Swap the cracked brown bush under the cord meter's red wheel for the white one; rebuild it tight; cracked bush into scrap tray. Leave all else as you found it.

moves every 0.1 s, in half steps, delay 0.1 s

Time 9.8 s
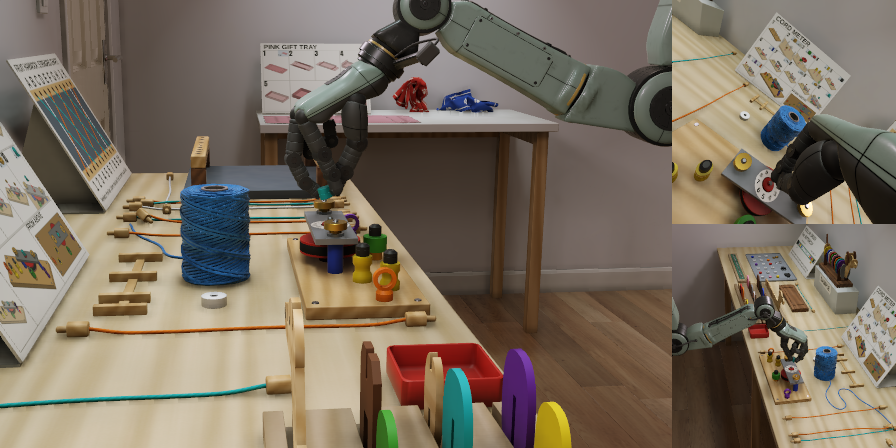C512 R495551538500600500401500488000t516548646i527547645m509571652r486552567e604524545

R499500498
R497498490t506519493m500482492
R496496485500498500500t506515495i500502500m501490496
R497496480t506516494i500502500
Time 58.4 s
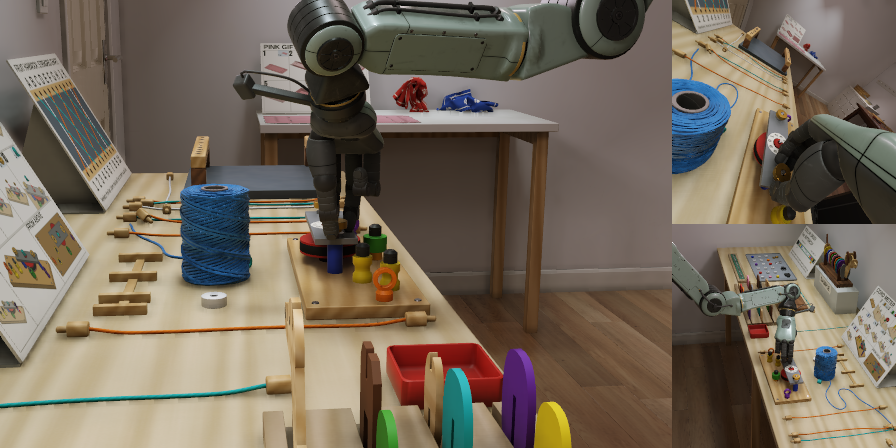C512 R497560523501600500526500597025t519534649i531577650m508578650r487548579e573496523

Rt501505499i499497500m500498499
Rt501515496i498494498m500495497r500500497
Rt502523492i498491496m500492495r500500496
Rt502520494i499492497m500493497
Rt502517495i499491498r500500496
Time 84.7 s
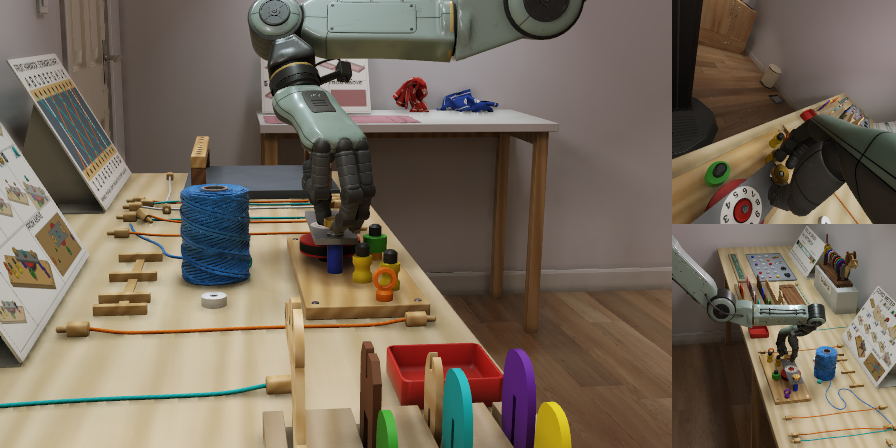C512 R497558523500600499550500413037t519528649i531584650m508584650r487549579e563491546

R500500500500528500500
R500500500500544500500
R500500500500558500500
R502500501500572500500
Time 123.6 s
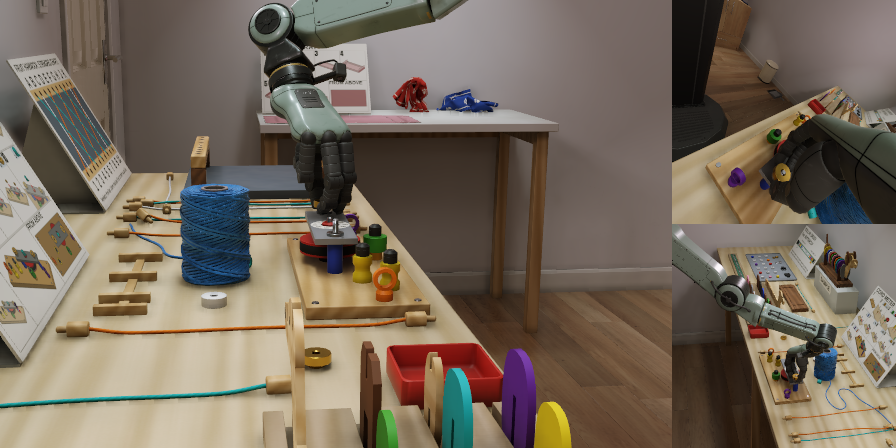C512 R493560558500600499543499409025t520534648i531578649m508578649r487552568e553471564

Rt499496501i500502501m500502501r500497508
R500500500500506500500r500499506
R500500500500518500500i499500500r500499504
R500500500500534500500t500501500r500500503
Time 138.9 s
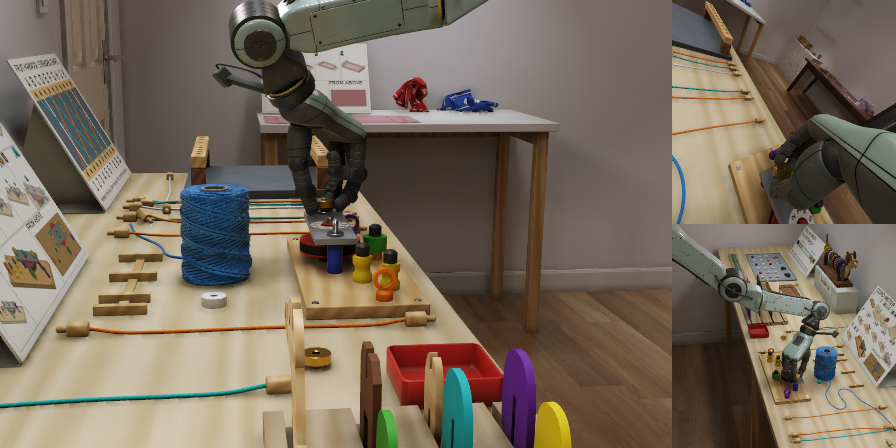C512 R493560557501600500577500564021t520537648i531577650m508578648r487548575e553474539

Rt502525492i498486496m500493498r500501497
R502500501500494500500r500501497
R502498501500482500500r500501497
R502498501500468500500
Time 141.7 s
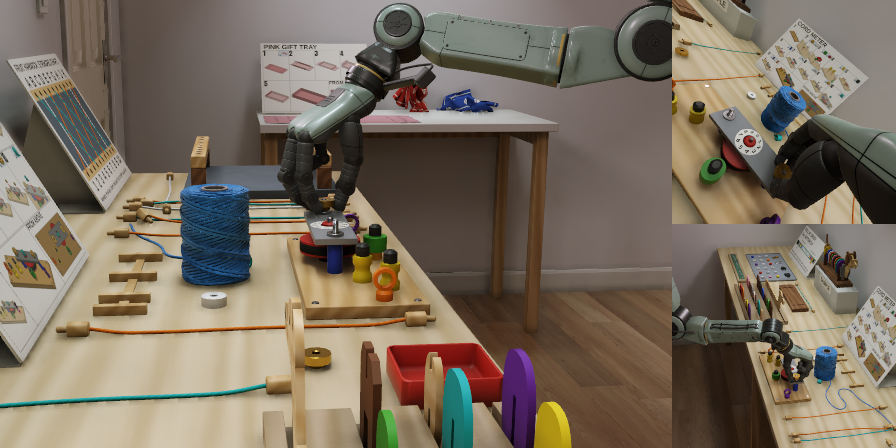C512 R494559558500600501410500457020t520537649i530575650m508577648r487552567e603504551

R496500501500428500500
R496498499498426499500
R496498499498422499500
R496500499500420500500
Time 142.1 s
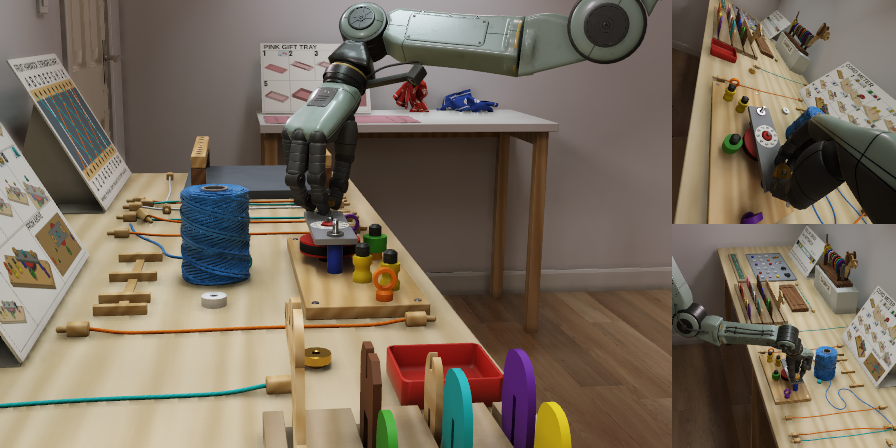C512 R494559558500600500446500416020t520537649i530575650m508577648r487552567e589498558

R497498497500422500500
R497498497499426498500
R497500497499428498500
R497500497499434498500
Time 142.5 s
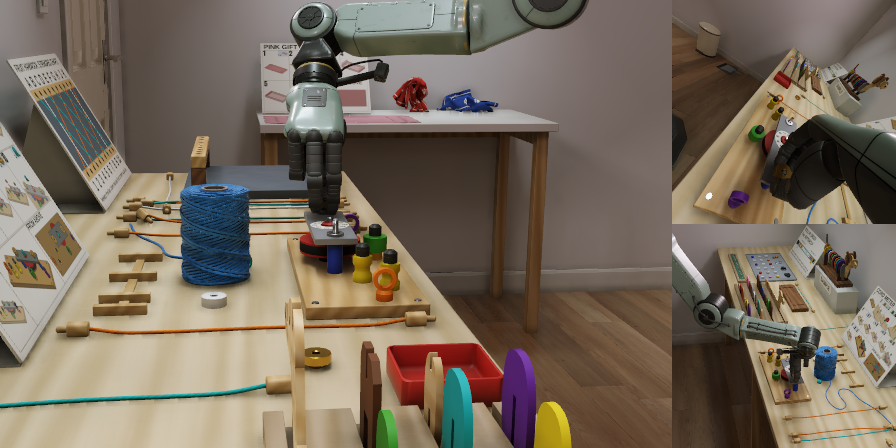C512 R493559558499600500501500400020t521537649i530575650m508576648r487552567e571487563

R499498496499440498500
R499498496500452500500
R499500496500466500500
R499498496500482500500
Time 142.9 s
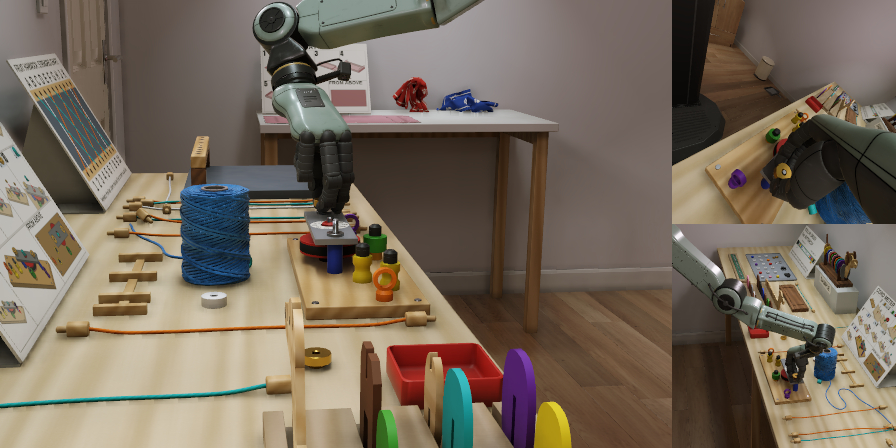C512 R493559558499600500541500409020t521537649i530575650m508576648r487552567e556474564

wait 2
Rt501519494i499491497m500495498
Rt500506498i500497499m500498499
Rt500499500i500501500m500501500
hold
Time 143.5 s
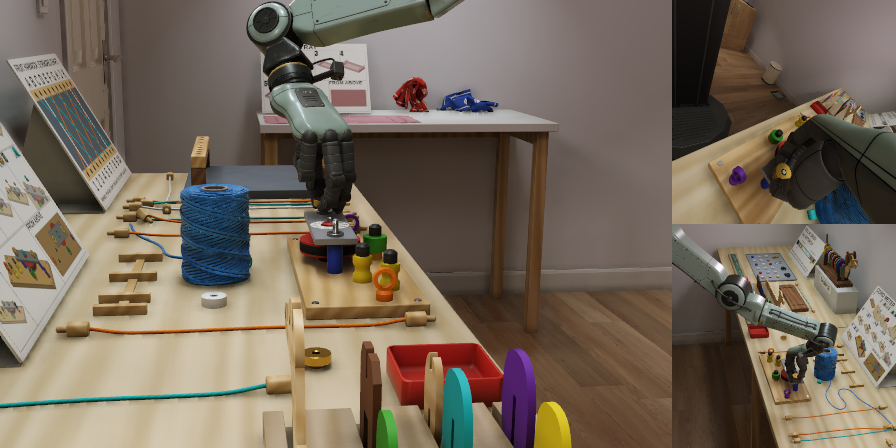C512 R493559558500600500545500411021t521536649i531575650m508577648r487552567e552470564

Ri499501500m500501500
Rt500500499i500501500m500501500
Rt499498500i500503500m500503500
Rt499493500i500507500m500507501r500498504
Rt498493500m500507501r500497507
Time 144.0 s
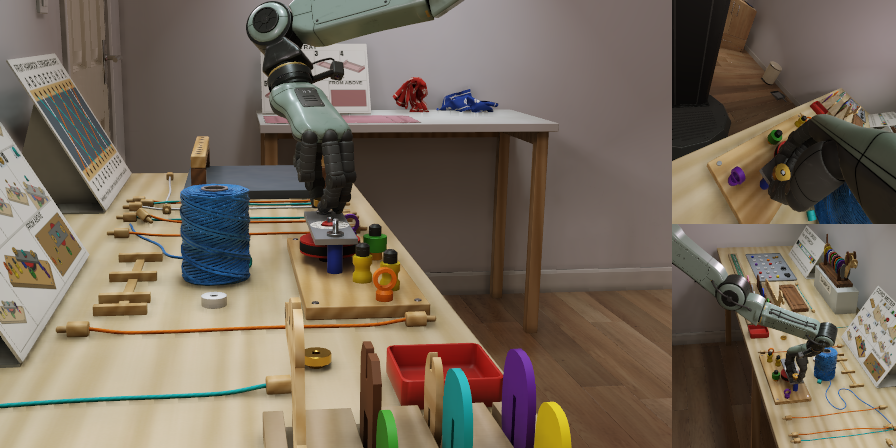C512 R493559558500600500545500411025t521533649i530577650m508578648r487552567e552470563

Rt499495499r500497508
Rt499500500m500501501r500498508
Rm500499501
R501500502500502500500r500500504
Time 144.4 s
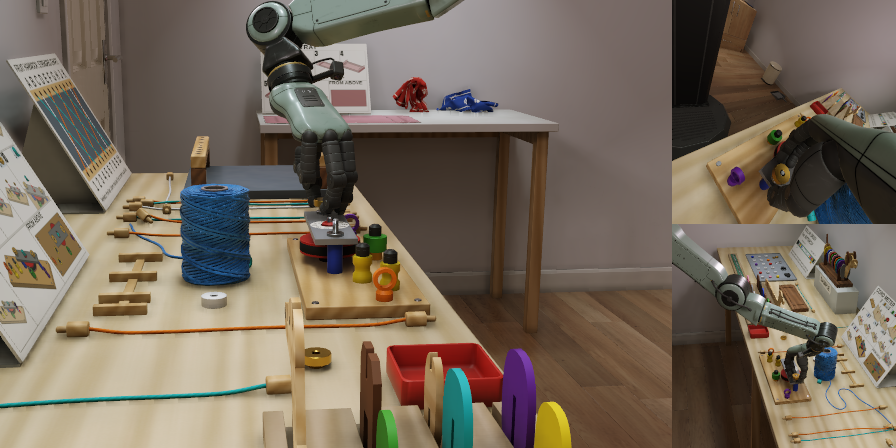C512 R493559558500600500546500411038t520527649i530584650m508585649r487549576e552470563

R500500500500512500500t500501500
R500500500500526500500
R501500502500542500500
R502500501500554500500
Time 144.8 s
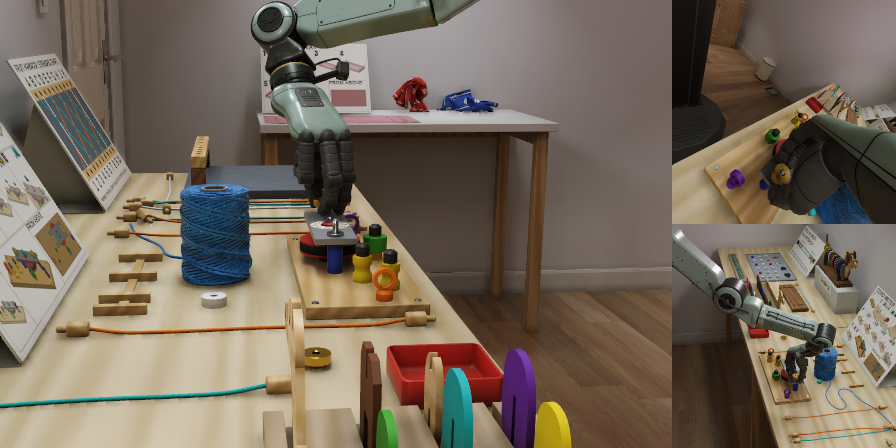C512 R493559558500600500536500407036t520529649i530584650m508584650r487549579e556474564

R502502499498562501500
R499502498498568501500
R500500500500572500500
R500500500501576502500
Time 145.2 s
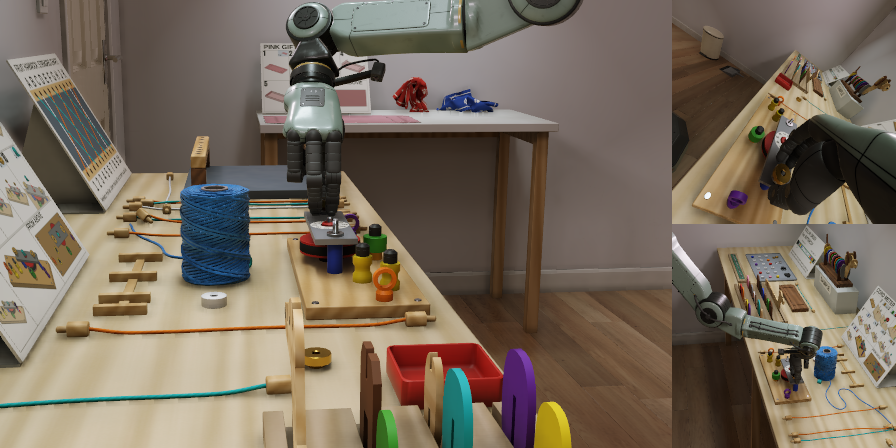C512 R493559558500600500490500400036t520529649i530584650m508584650r487549580e571488563

R500502500501580502500
R500502500501578502500
R500500500501574502500
R500500500501572502500
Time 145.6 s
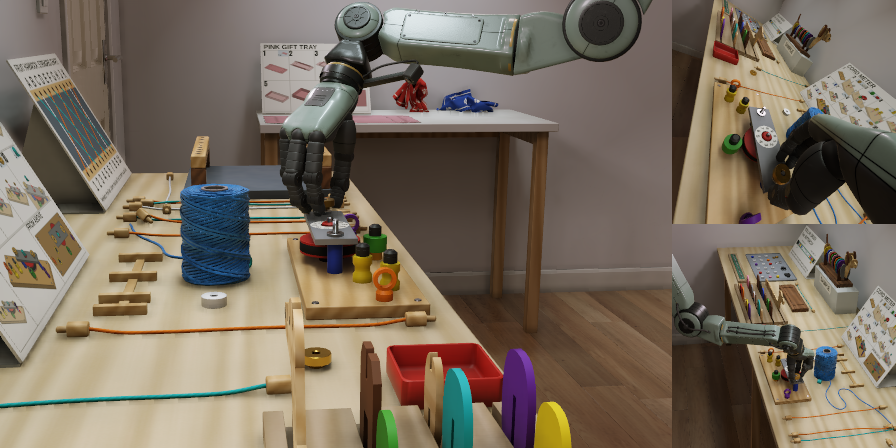C512 R493559558500600500436500423036t520529649i530584650m508584650r487549580e590499557

R500502500501566502500
R498502501502562501500
R498502501502560501500
R499500498501556502500
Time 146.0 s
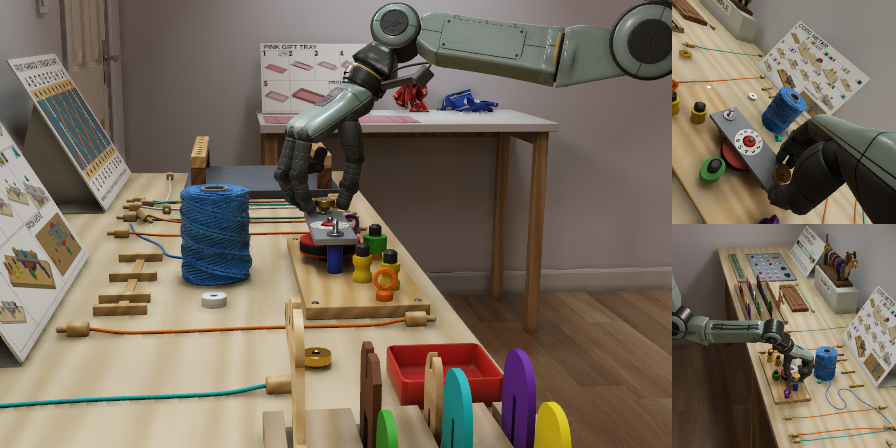C512 R493559558500600500406500465036t520529649i530584650m508584650r487549580e603504551

R499500498502554501500
R498500501502552501500
R498502501502552499500
R500502500502554499500
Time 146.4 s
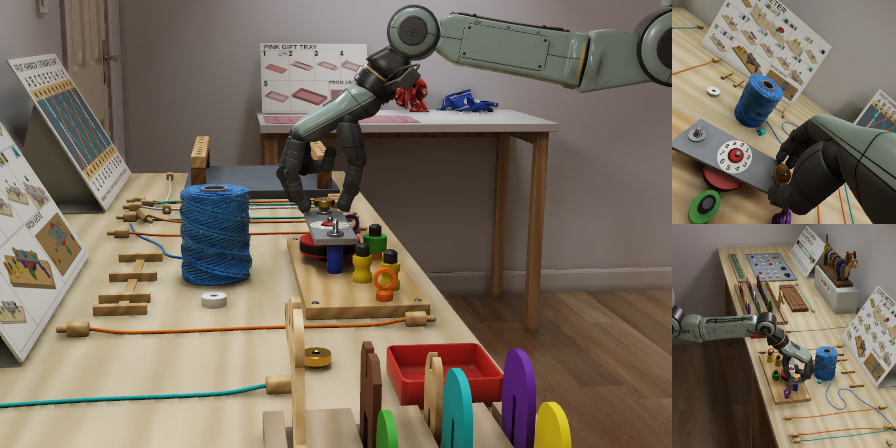C512 R493559558500600500400500507036t520529649i530584650m508584650r487549580e609505547

R500500500502554499500
R500500500502554499500
R500500500500556500500
R500500500500558500500
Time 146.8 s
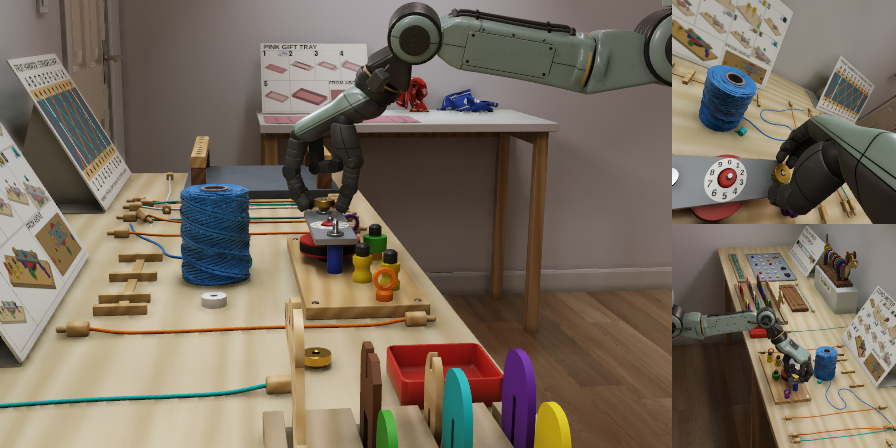C512 R493559558500600500410500543036t520529649i530584650m508584650r487549580e608505545

R500500500502560499500
R499502498502562499500
R498500499501568498500
R498500501501574498500
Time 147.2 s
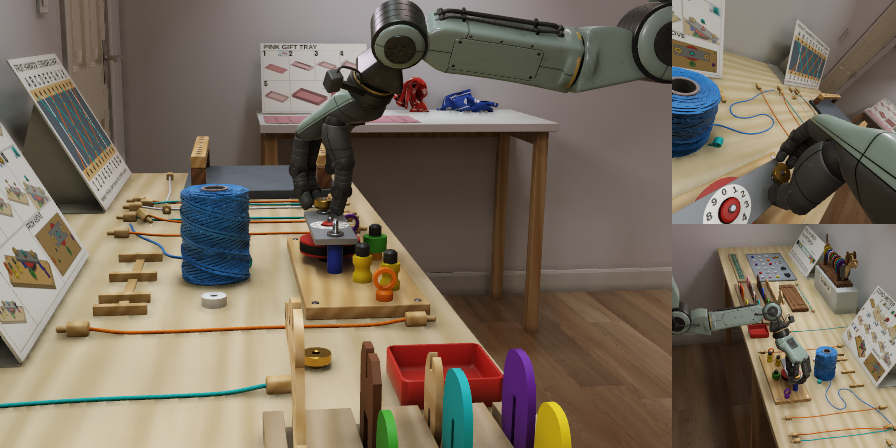C512 R494559558499600500443499582036t520529649i530584650m508584650r487549580e601504542

R498500501499576498500
R500500500499578498500
R498498501499580498500
R498498499499578496500
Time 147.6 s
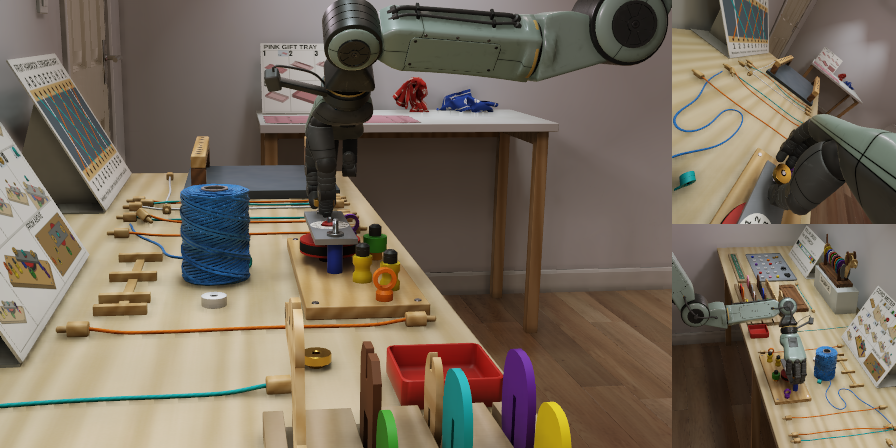C512 R494560558499600500491500600036t520529649i530584650m508584650r487549580e584497539

R499498498499576496500
R500500500499570498500
R500500500499564498500
R502498499499552496500
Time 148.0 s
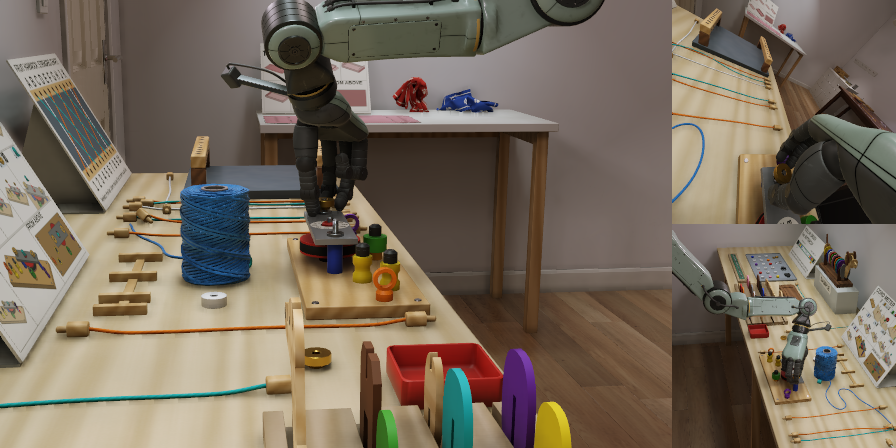C512 R493560558499600501554500584036t520529649i530584650m508584650r487549580e565485538

R502498499497536497500
R500498500498520499500
R500498500500508500500
hold
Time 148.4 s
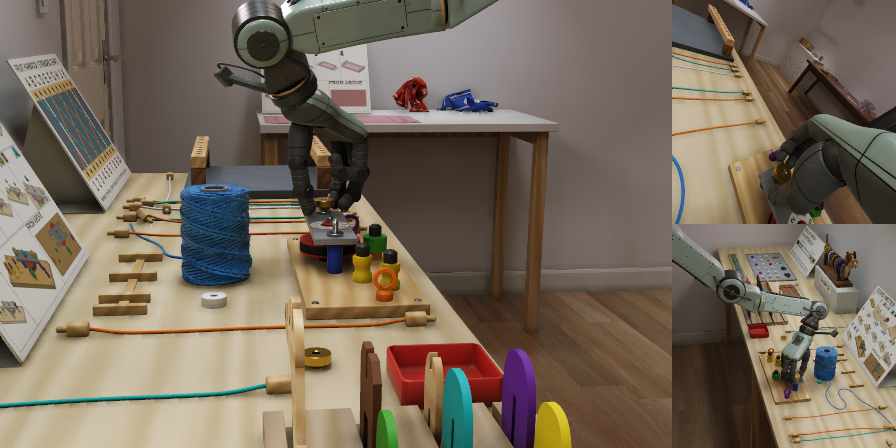C512 R493560558501600500576499565036t519529649i530584650m508584650r487549580e554475539

hold
Rt500501500i500499500m500499500
Rt500505500i500496500m500495500
Rt500506500i500492500m500492500
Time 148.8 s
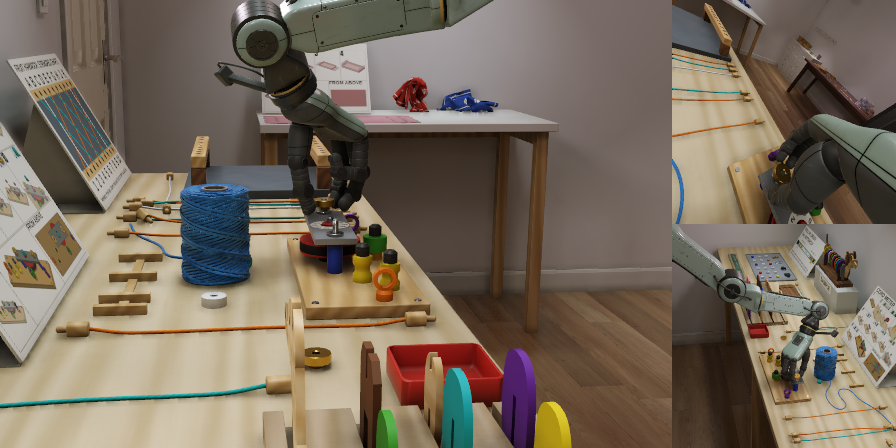C512 R494559558501600500577499564036t519529649i530584650m508584650r487549580e554475539

Rt500505500i500495500m500495500
Rt500505500i500494500m500494500
Rt500504499i500499499m500499499
Rt501512496i500495498m500495497r500500497
Rt502520494i499491497m500492496r500500496
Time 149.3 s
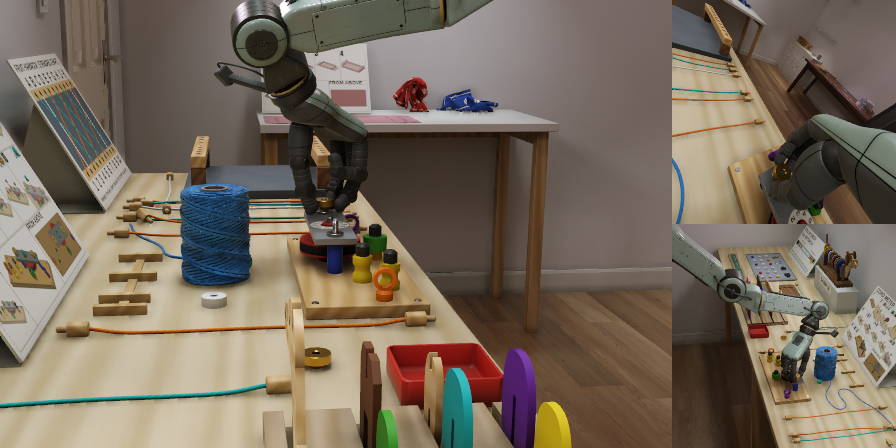C512 R494559558501600500576499564024t520534649i530577650m508576650r487549580e554475539

Rt502522493i499490497m500491497
Rt502523493i498489497m499491497r500500497
Rt503523492r500500497
Rt503524492i498488496m499490496r500500497
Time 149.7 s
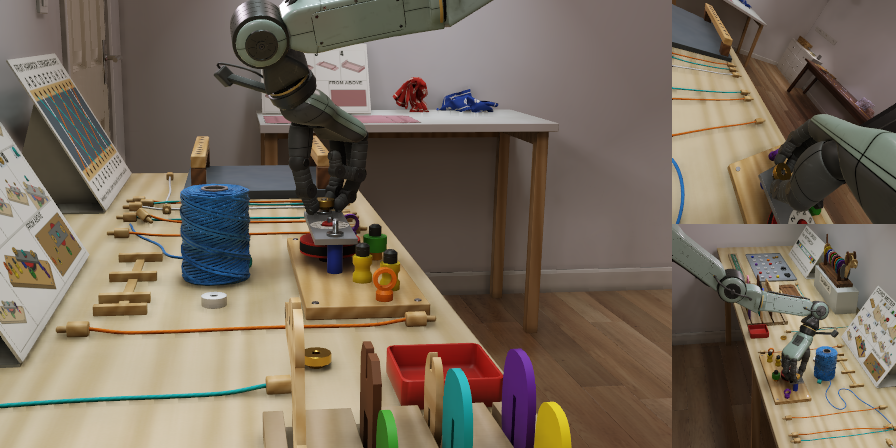C512 R494560558501600500576499564020t519536648i531576649m508575649r487549575e554475539

Rr500500497
Rr500501497
R500500500500492500500
R500500500500478500500r500501497
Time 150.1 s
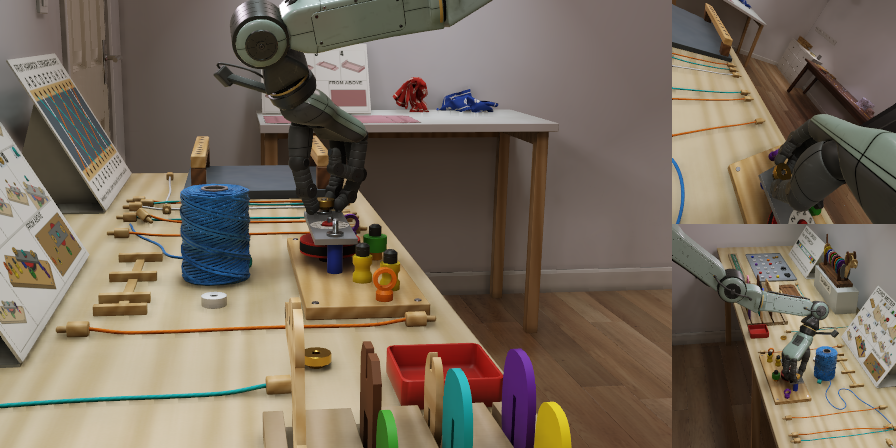C512 R493560558501600500576499565020t519536648i531575649m507574649r487549572e554474539

R500498500498462501500
R500498500500450500500
R500500500500440500500r500502498
R500500500501432502500
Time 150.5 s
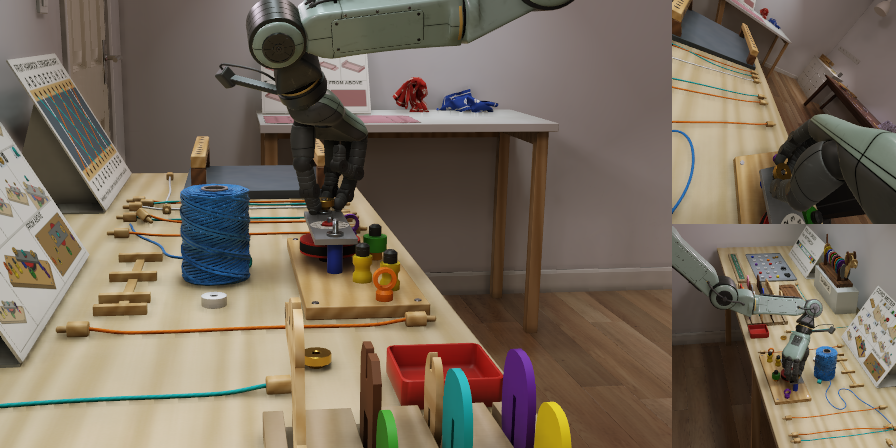C512 R494560558501600500561500580020t520536648i531576649m507574649r487550569e563483538

R500498500501428502500
R500498500501424502500
R500498500501420502500
R500498500501420502500
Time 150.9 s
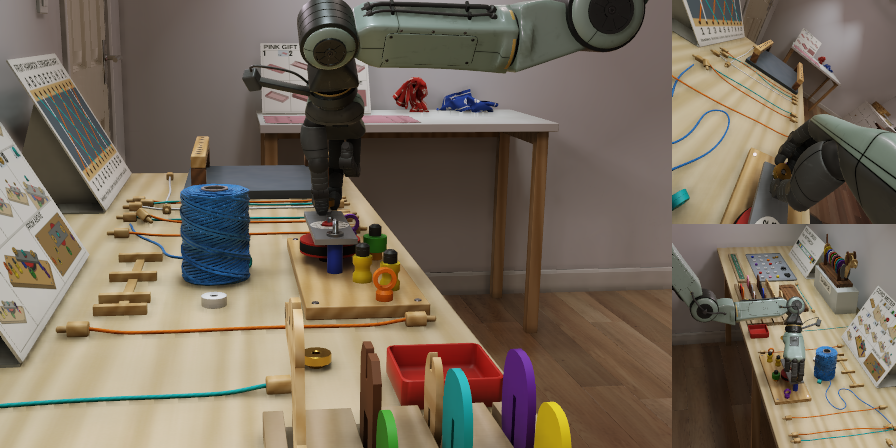C512 R494559558501600500504500600020t520536648i531576649m507574649r487552567e581496538

R500498500500424500500
R500498500500426500500
R500498500499430502500
R500498500499436502500
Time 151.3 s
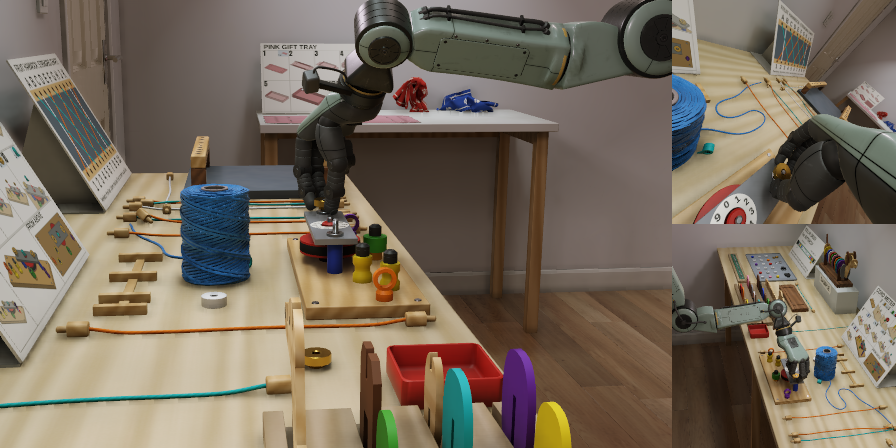C512 R494559558501600501447500585019t520536648i531576649m507574649r487552567e599503542

R500498500501440502500
R500498500501442502500
R500498500498444501500
R500498500498446501500t501524492i498487496m500492497
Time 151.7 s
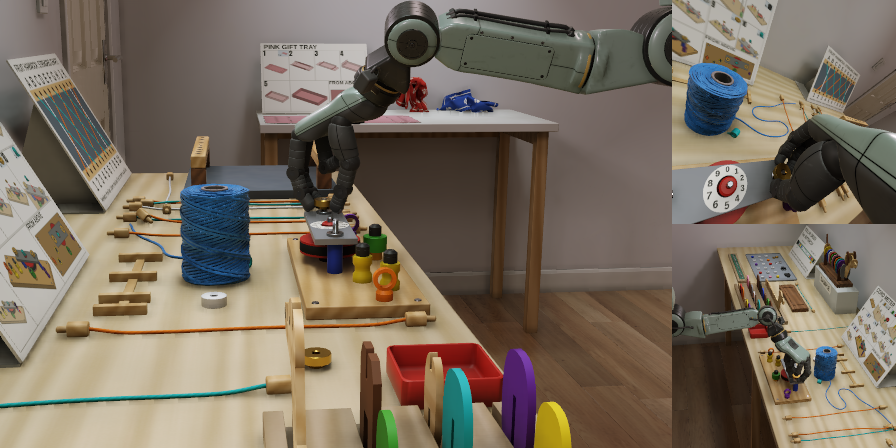C512 R494559558500600501413500550019t520536648i531576649m507574649r487552567e608505545

R500498500500446500500
R499498498500448500500
R500498500498448501500
R498498501498448501500
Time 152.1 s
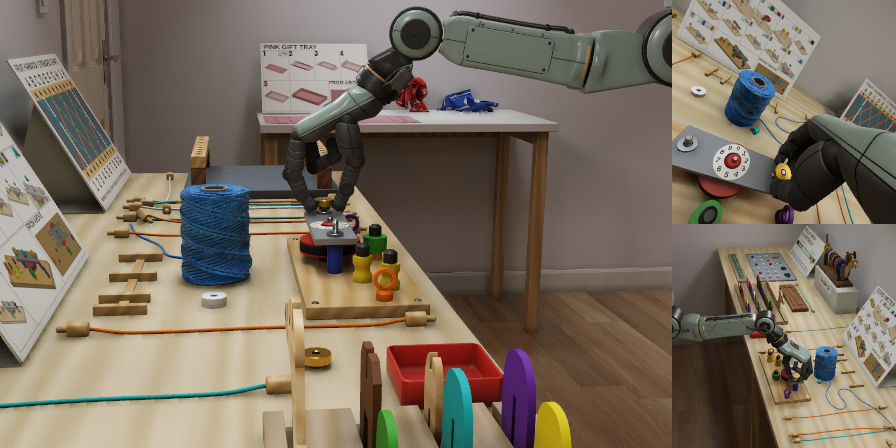C512 R493559558500600501401500511019t520536648i531575649m507574649r487552567e609506547

R498498501500446500500
R500498500500442500500
R500498500499440498500
R498498499499438498500
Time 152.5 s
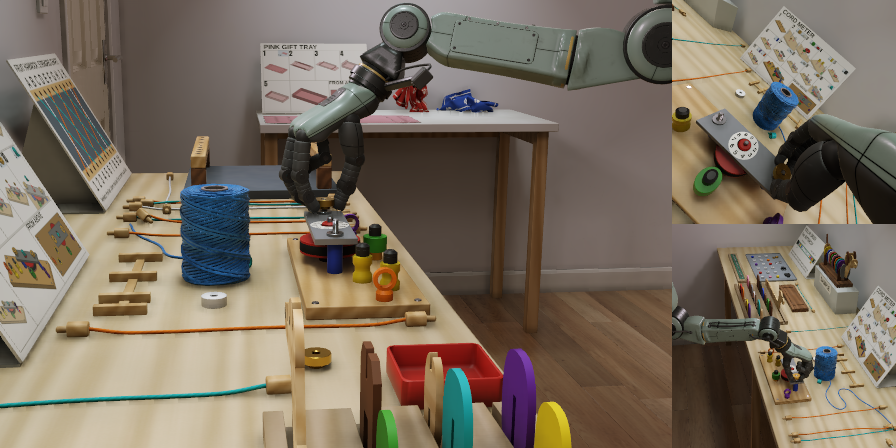C512 R493559558499600501405499469019t520536648i531575649m507574649r487552567e604504551

R499498498499434498500
R500498500499430498500
R498498501499426498500
R500498500499422498500
